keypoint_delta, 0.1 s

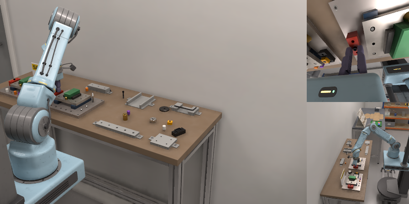R -454 685 1563, 0 100 1, 83 0 -55, 14. Base. Camera 743, 0 43 90, 100 0 0

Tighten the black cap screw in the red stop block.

R497501500512500493489500508
